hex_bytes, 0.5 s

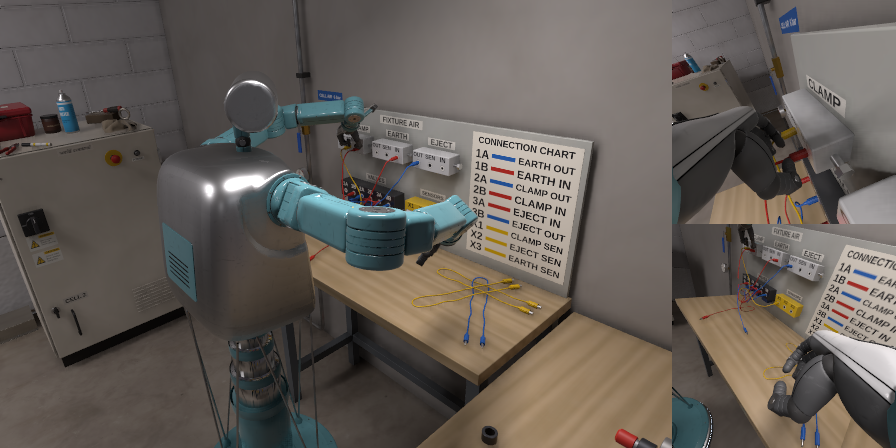R 175 559 1004, -39 90 18, 43 0 90, 8, tips 17 30 106, 18 63 108, 7 44 74. L 36 461 1705, 30 90 32, 71 2 -71, 11, tips 17 -28 106, 18 -65 108, 7 -43 75. Base. Camera 790, -2 41 91, 100 6 0

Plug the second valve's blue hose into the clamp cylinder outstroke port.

800800800800800800EB48008008008008008008008008004568946AA6A67B3AF5E14800800800800800800800800800800800800
